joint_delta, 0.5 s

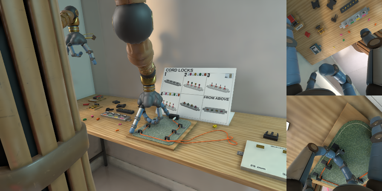R joints 11 2 -27 69 1 -70 132, 500 -132 15, 0 0 -100, -44 -90 0, 1, tips 0 -10 162, 132 0 168, 0 11 162, -138 0 164. L joints 8 9 4 106 -1 -115 78, 578 341 344, 0 0 -100, 0 -100 0, 195, tips 0 110 179, 144 0 159, 0 -110 179, 26 0 114. Torso joints 726. Base. Camera -325 -431 419, 89 36 -27, 36 -93 -8

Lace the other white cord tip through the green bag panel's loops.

R500503501496501501499499t500500500i500500500m500499499r500500499 Lt500500500i502500499r500500500 B500500500
